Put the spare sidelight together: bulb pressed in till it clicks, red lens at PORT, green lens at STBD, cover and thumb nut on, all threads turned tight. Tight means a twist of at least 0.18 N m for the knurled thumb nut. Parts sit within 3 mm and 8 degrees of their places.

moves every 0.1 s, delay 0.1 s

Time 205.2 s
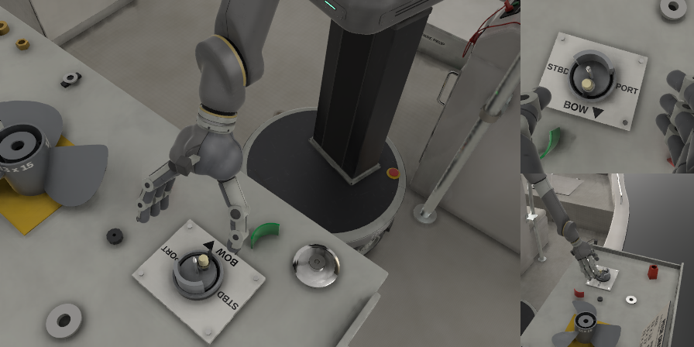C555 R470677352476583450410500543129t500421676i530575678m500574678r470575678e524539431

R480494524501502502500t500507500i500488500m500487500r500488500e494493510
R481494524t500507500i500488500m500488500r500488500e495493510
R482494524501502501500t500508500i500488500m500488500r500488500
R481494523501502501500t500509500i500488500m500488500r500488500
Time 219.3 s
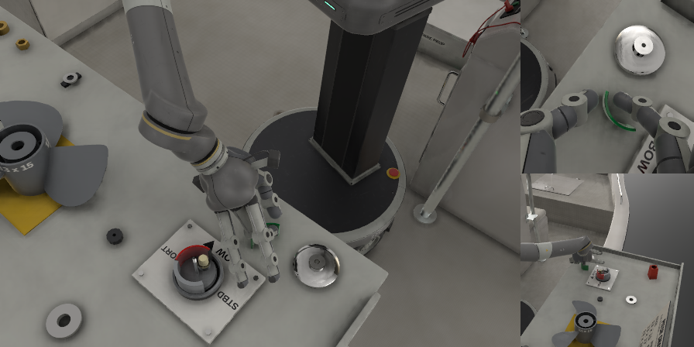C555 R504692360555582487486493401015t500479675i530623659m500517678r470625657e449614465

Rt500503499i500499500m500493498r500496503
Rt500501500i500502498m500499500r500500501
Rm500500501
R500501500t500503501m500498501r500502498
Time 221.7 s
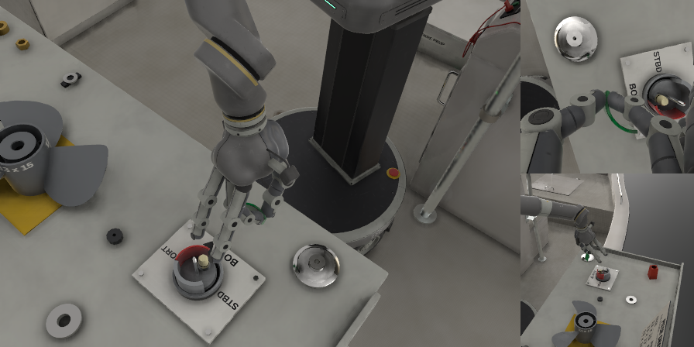C555 R499669352510597478415497447000t500487675i530606672m500508678r470604672e467562454

R491489482496532509500
R490491481494531509500
R489495481491531509500
R489498481489531509500
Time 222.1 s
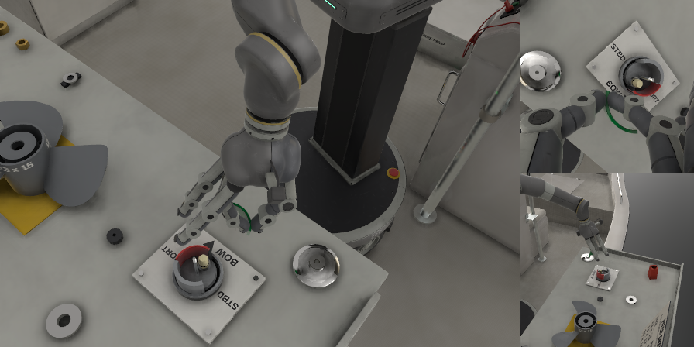C555 R494664344485595473402482494000t500487675i530606672m500508678r470600674e486548445

R489503481488529508500
R490508483487527508500
R490514487486525508500
R491518490485524507500
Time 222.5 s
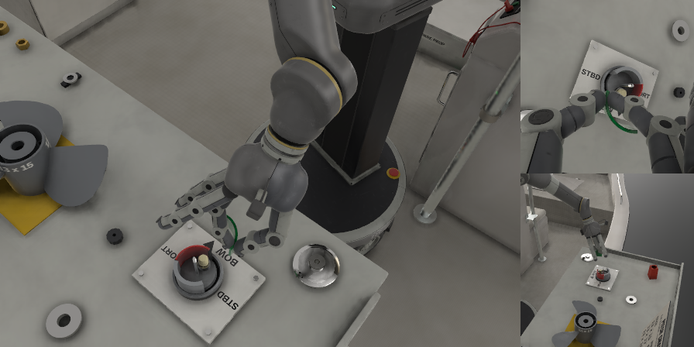C555 R489665335461587470412475541000t500487675i530606672m500508678r470600674e502545434

R492523492486521506500
R491531496490514505500
R491533499494507503500
R493526501497503502500
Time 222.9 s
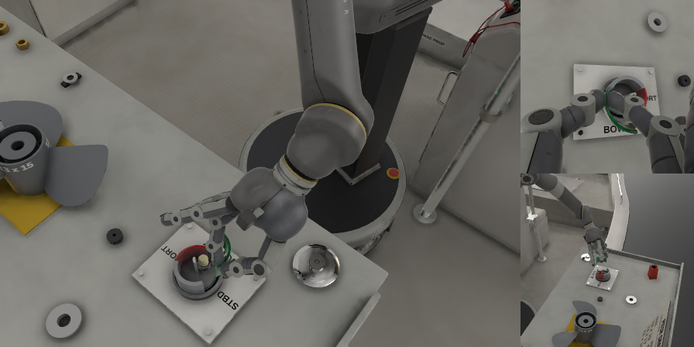C555 R485674331445577468431480569000t500487675i530606672m500508678r470600674e511551423

R496515502
R499507502
R500502501
hold
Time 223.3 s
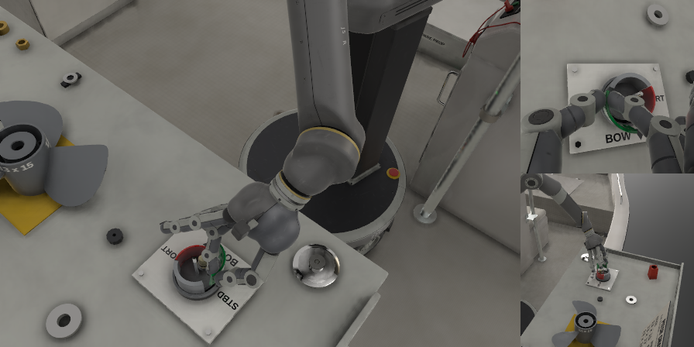C555 R483681332443575467433480572000t500487675i530606672m500508678r470600674e512556420

hold
R500501500
R498502499500500499500
R497503499501500498500
R496504499501501498500
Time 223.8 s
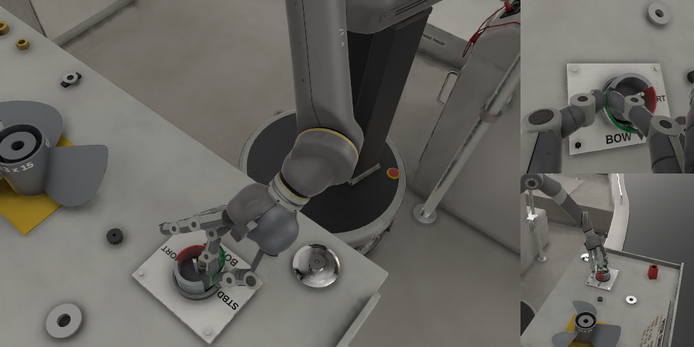C555 R482682331444576468433481571000t500487675i530606672m500508678r470600674e511557420

R497505500
R498505500
R498505500
R498505500
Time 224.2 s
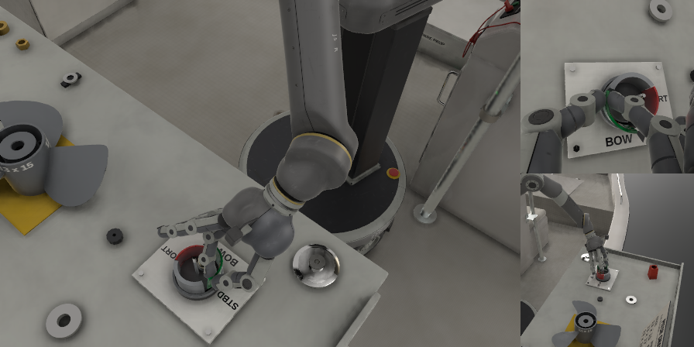C555 R481685331444577469433481572000t500487675i530606672m500508678r470600674e510558419

R499505500
R500505501
R500505501
R499505500
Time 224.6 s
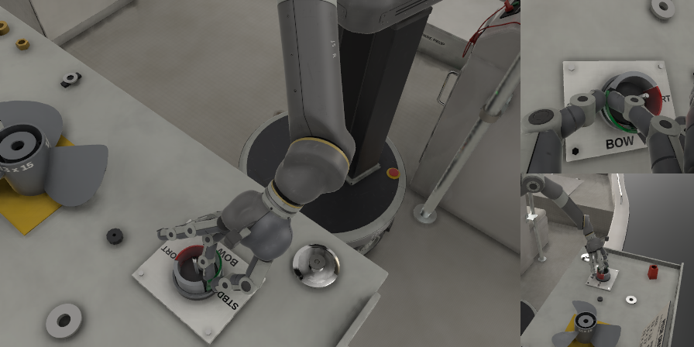C555 R481687331444577468433481572000t500487675i530606672m500508678r470600674e510559418

R500505500
hold
hold
hold
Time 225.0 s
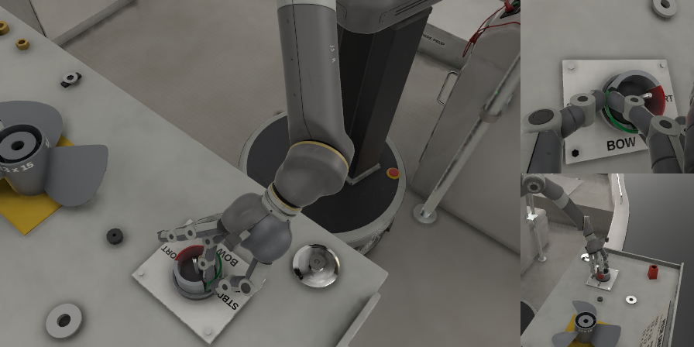C555 R481688331444577468433481572000t500487675i530606672m500508678r470600674e510560417

hold
Rt500506498i500501499m500490496
R500500500t500501499m500498499
Rt500499500i500501500m500501500
Rt500498500m500502500
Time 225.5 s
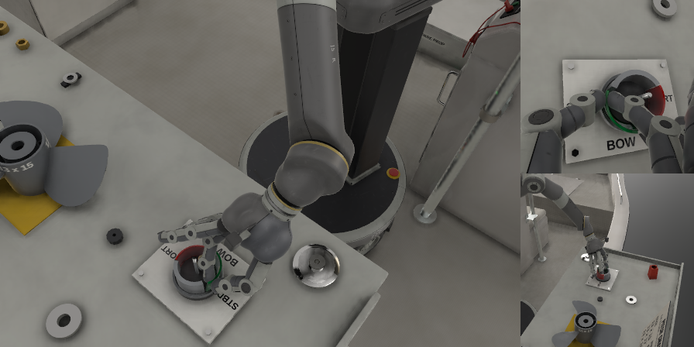C555 R481688331444577468433481572000t500486676i530603673m500509678r470600674e510560417

Rt500497500i500503498m500503500
hold
Ri500499501
Ri500508495m500503500r500510494
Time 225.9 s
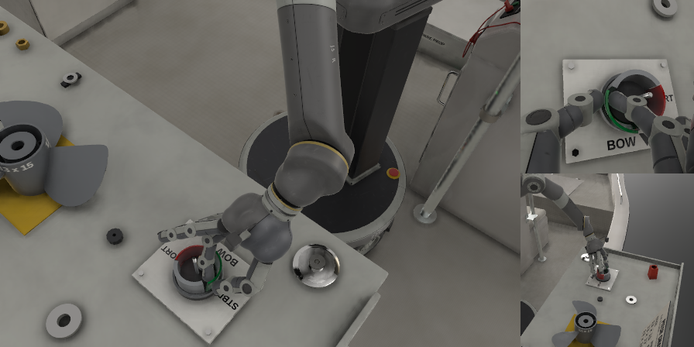C555 R481688331444577468433481572005t500484676i530606672m500512678r470600674e510560417

Ri500512492r500514491
Ri500509494r500514491
Ri500511491r500512491
Rr500511491
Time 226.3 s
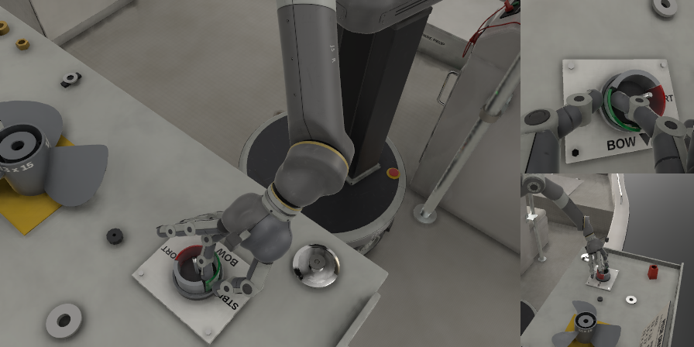C555 R481688331444577468433481572008t500483676i530614666m500514678r470612667e510560417

R500499501i500505496r500509492
R502494501i500505496
R504488501i500505496r500504497
R506483502i500505495
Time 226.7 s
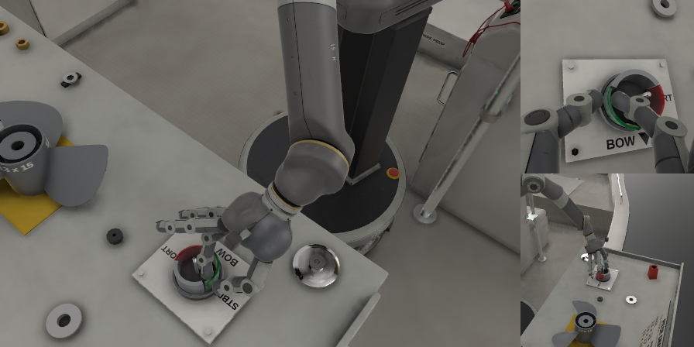C555 R481687331444577468433481572008t500483676i530619662m500515678r470623658e510560418

R508479503500499499500
R512480504501497498500i500504496e498485514
R514483505502496497500
R509490504501497498500i500505496
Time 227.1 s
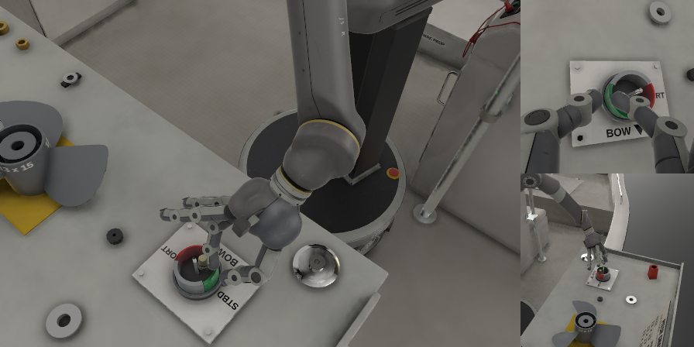C555 R485679332446578467431482570008t500483676i530620661m500515678r470625657e510553422

Ri500505496
hold
Ri500501499
Ri500501499m500501500
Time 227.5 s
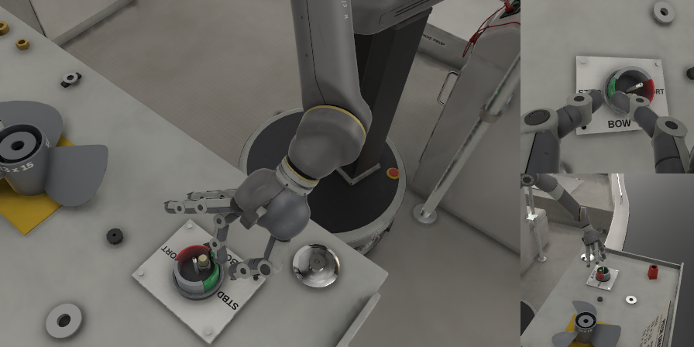C555 R487676333448579467429483568008t500483676i530624658m500515678r470625657e510551425

Rt500491504m500509503
Rt500472507m500533507
Rt500442506m500555505
Rt500433498m500560499
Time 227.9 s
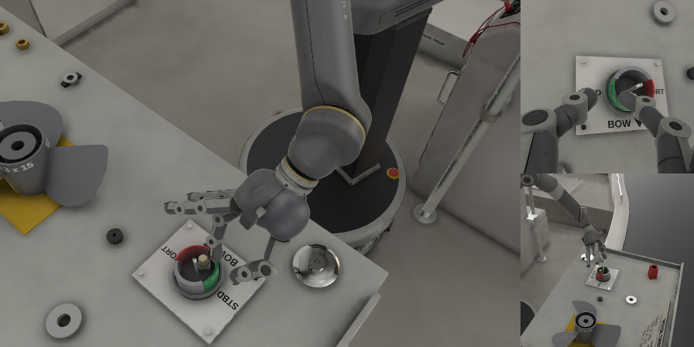C555 R487676333448579467429483568040t500469681i530624658m500532683r470625657e510551425

Rt500449494m500548493
hold
Rt500485494
hold
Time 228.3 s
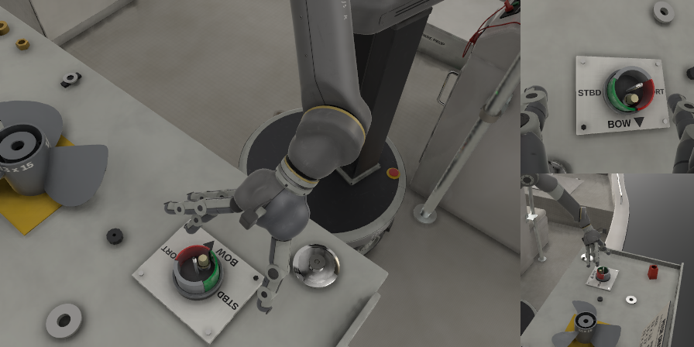C555 R487676333448579467429483568152t500413678i530624658m500588679r470625657e510551425

R501500500t500499498i500501499m500497499
R506501501501499500500t500510499m500488500
R513503504501498499500t500511500m500488500
R520504506501495497500t500511500m500488500
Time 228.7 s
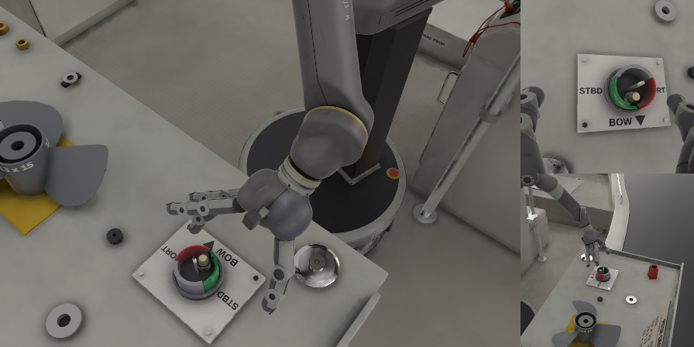C555 R489677334449579467428482567144t500414676i530623659m500582678r470625657e511551424

R525503507501492495500t500509500m500489500
R527501508501490495500t500508500m500489500
R528499509501488495500t500506500m500488500
R530498509501488494500t500506499m500489500
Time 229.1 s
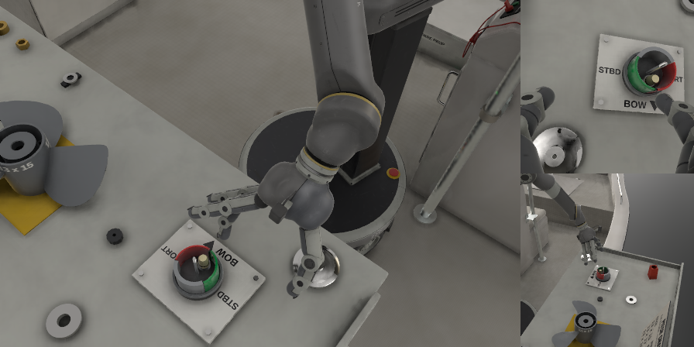C555 R501678337459583462419486557120t500425677i530623659m500568678r470625657e511548427

R530499509501488494500t500507499m500488500
R529501508501488494500t500508499m500488500
R529504508500488494500t500509500m500488500
R527508508499488494500t500509500m500488496e492500504
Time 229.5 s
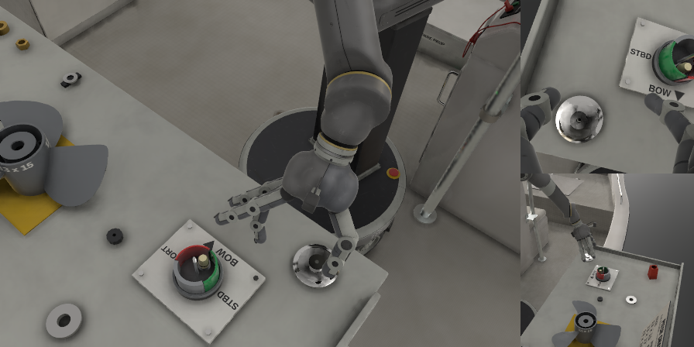C555 R514678341473586457409493541098t500433676i530623659m500554678r470625657e510544431

R525513508499488495500t500509500m500488491e489504501
R518519506499491496500t500510500m500488486
R511523503499495497500t500510500m500488486
R505520501500497498500t500510500m500496493
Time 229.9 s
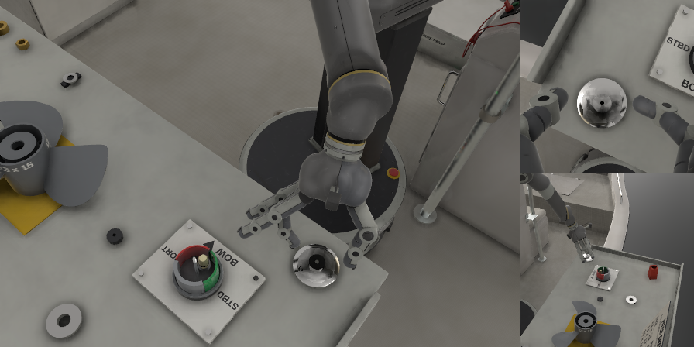C555 R524686344486587452404499527069t500444676i530623659m500536665r470625657e506548430

R501514501t500511495m500497495
R500506501t500512490m500499498
Rt500512486
Rt500511485
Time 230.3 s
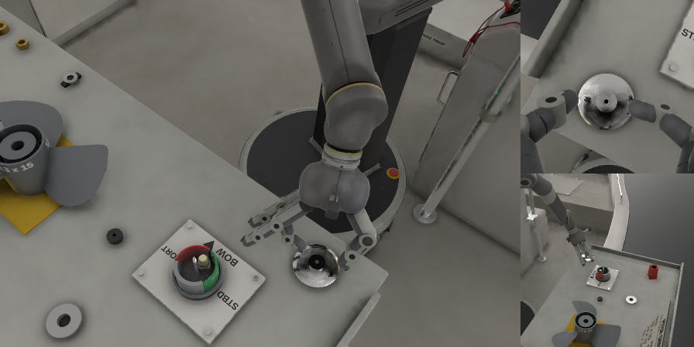C555 R525690344488587452403500525054t500456670i530623659m500533661r470625657e504550428

Rt500506496m500497498r500499501
Rt500497502m500499500r500499500
Rt500499500
Rt500501496m500501501
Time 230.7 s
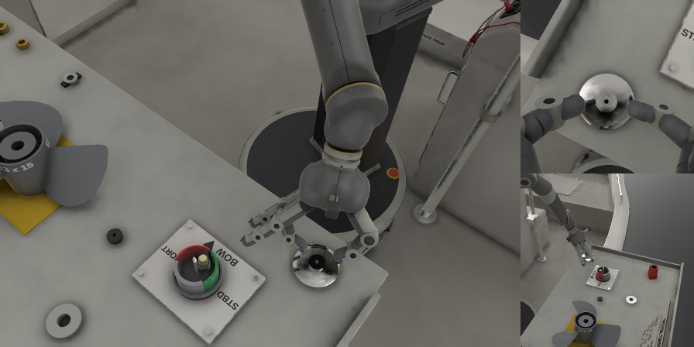C555 R525690344488587452403500525046t500462663i530623659m500532660r470623659e504550428

R499503500t500502498m500499499r500503497
R499510499t500502500i500499500m500495498r500503498
R499515499499500500500t500505499i500502498m500495500r500505495
R500516499t500510498
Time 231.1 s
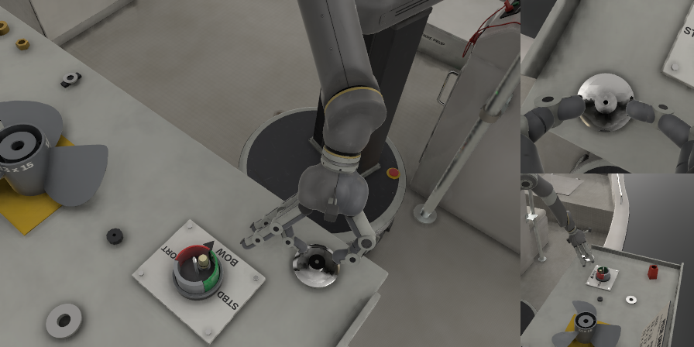C555 R525693343488587452403500525043t500464660i530621661m500530659r470621661e503552427

R500512500m500496501
R500506501t500500499
Rt500499499i500501499m500493498r500497503
Rt500499500i500503497m500499500r500501500
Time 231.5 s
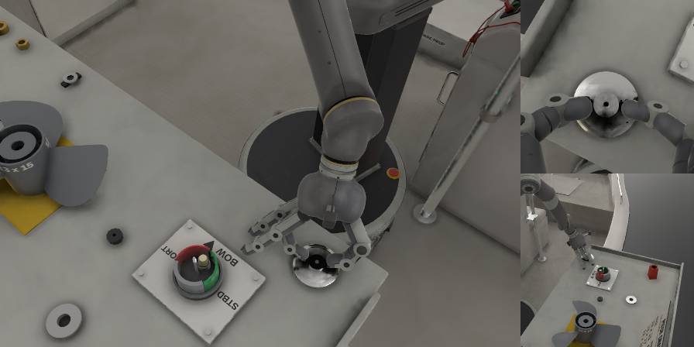C555 R525697343488586451403500525031t500470658i530621660m500525660r470624657e501556425

R500500500t500502499i500502498m500497499r500499501
Rt500505500i500504496m500496501r500502499
R500501500t500506500m500496501
Rm500496501
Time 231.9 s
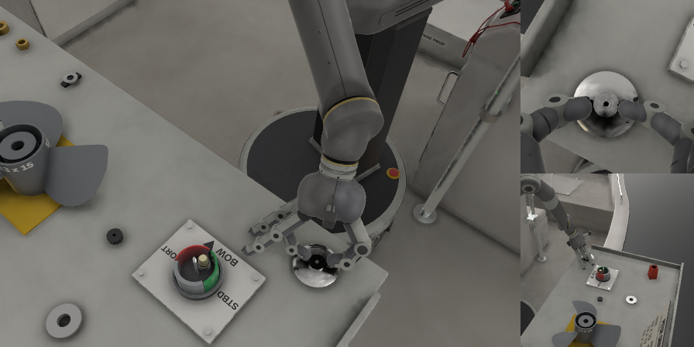C555 R525697343488586451403500525026t500472658i530620661m500521660r470624658e501557425

Rt500504500m500501500
Rt500504500m500501500
Rt500499499m500498499
Rt500501499i500503497m500494498r500497503
Rt500503498i500499501m500490496r500493506
Rt500505497i500495504m500490495r500493506
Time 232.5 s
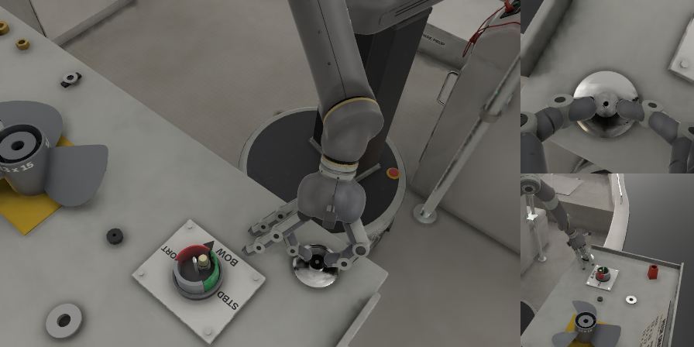C555 R525697343488586451403500525021t500476658i530620661m500520660r470625657e501557425

Rt500506497i500493505m500489495r500492506
Ri500493505r500492506
R500496500i500493505r500492506
R500487500i500492505r500492505
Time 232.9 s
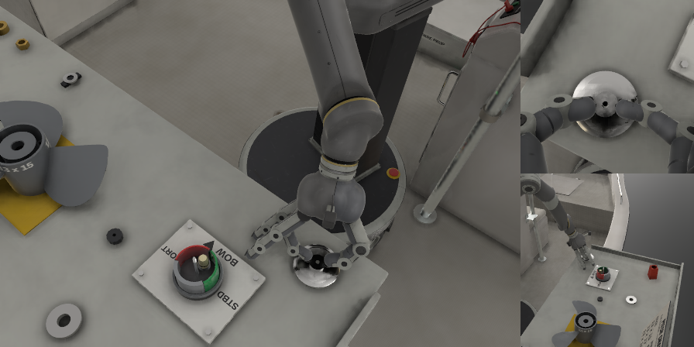C555 R525697343488586451403500525020t500475658i530612667m500519660r470614666e501556425

R495477500500501500500r500492505e506481512
R486468499500502500500r500492505e507475518
R476465498500503500500t500506497i500495502m500490495r500492505e506474521
R467469496501504500500t500504499i500495502m500495499r500493504e503479520
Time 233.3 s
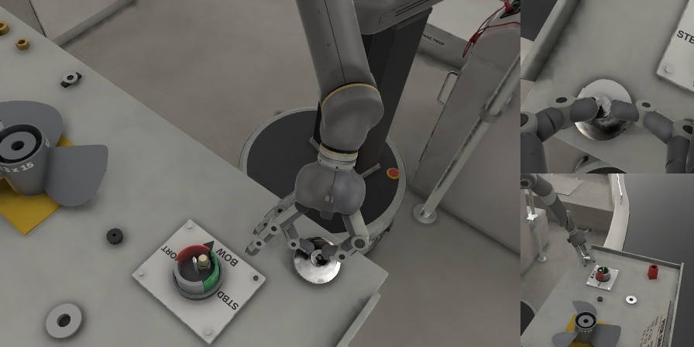C555 R522688343487586451404500527009t500479656i530605672m500511656r470606671e503549430

R500500500500500500500t500499503i500515490m500503505r500515490
Rt500502503i500523484m500501505r500523483
Rt500503502m500500504r500522484
Rt500506501i500511491m500497501
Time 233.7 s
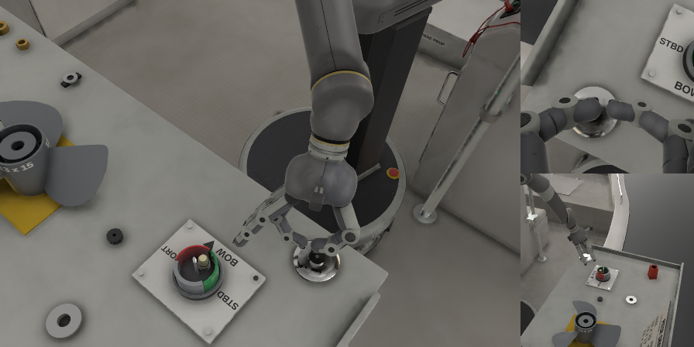C555 R519685343486586452404500528006t500481657i530614666m500510659r470613666e505546432

Rt500506500m500497500
Rt500502500m500501500
R505501502t500492500m500513500
R511503506500499500500t500483500m500521500
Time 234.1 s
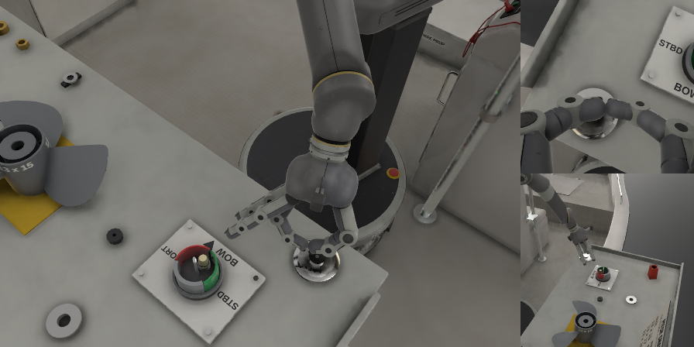C555 R519684343486586451404500528000t500486658i530625657m500508660r470625657e505546432

R514506508500498500500t500480500m500522500e498504497
R513511507501498500500e496507495
R509512505
R504511502
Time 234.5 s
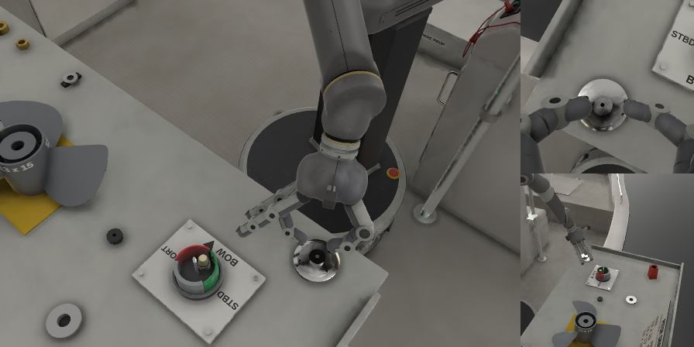C555 R524688346487587452403500526040t500468658i530625657m500531660r470625657e504549430

R501506500
hold
hold
R500501501
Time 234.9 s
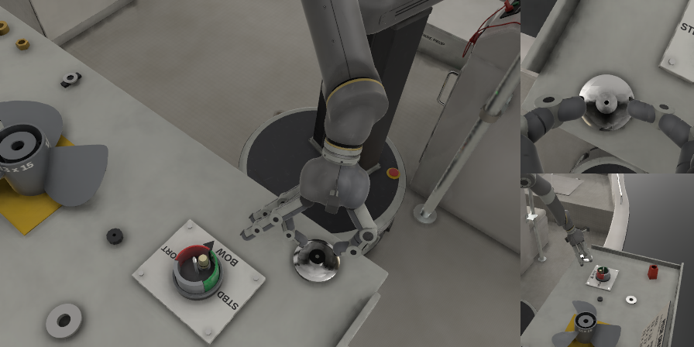C555 R525690346487587452403500526044t500465658i530625657m500532660r470625657e504550429

R499507501
R499513500t500502500m500496500
R499515500t500509500m500495500
R500514500499499501500m500495500
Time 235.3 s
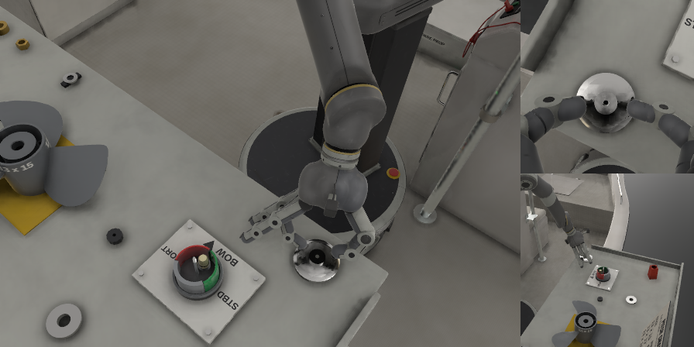C555 R525694346487587452403500526042t500466658i530625657m500531660r470625657e502552427

R500508500t500506500m500495500
R500503501500500500500t500499500m500499500
Rt500499499i500498502m500496498r500499501
Rt500501500i500499500m500498500r500499500
